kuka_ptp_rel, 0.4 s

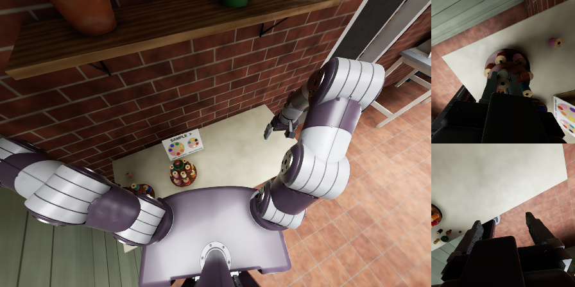R joints 25 14 28 102 0 36 -25, 385 -339 1132, 0 0 -100, 0 -100 0, 94. L joints 62 31 45 99 3 4 13, 203 454 955, 1 0 -100, 98 -20 0, 26. Torso joints 883. Base. Camera 9 -6 1743, 51 -5 -86, -10 -100 0

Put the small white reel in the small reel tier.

L: PTP_REL {A1 -0.01, A2 2.74, A3 1.34, A4 -2.58, A5 1.44, A6 -1.50, A7 -1.43}
L: GRIP(16.3)
